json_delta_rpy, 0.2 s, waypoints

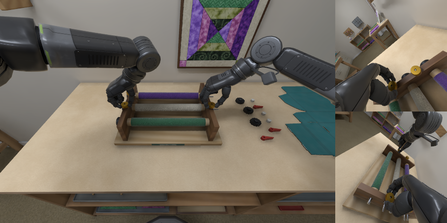R 524 -175 132, 0 -1 -100, 13 99 -1, 20, tips 16 30 124, 24 64 125, 5 65 124, -10 42 56, -22 42 51. L 527 165 132, 0 0 -100, -1 -100 0, 20, tips 15 -29 124, 25 -64 125, 6 -65 125, -10 -43 56, -22 -42 51. Base. Head 0 36. Camera 154 -2 461, 71 0 -70, 0 -100 0

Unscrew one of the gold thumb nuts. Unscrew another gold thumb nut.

{"right": {"position": {"x": 2.3, "y": -0.8, "z": 0.6}, "rotation": {"roll": 0.6, "pitch": 0.2, "yaw": 23.4}, "grip": 0.05, "thumb": {"thumb_x": -1.5, "thumb_y": 12.0, "thumb_z": -4.0}, "index": {"index_x": -1.5, "index_y": -7.5, "index_z": -2.0}, "middle": {"middle_x": 0.0, "middle_y": -6.0, "middle_z": -2.0}, "ring": {"ring_x": -0.2, "ring_y": 0.2, "ring_z": -0.1}, "little": {"little_x": 0.5, "little_y": -0.4, "little_z": 0.3}}, "left": {"position": {"x": -0.1, "y": -0.5, "z": 1.3}, "rotation": {"roll": 0.0, "pitch": 0.0, "yaw": 22.9}, "grip": 0.05, "thumb": {"thumb_x": 0.5, "thumb_y": -10.5, "thumb_z": -3.0}, "index": {"index_x": -1.5, "index_y": 5.5, "index_z": -1.5}, "middle": {"middle_x": 0.0, "middle_y": 5.5, "middle_z": -2.0}, "ring": {"ring_x": -0.3, "ring_y": 0.5, "ring_z": 0.2}, "little": {"little_x": 0.4, "little_y": 0.0, "little_z": 0.0}}, "base": {"forward": 0.0, "left": -0.1, "turn_left": 0.0}}
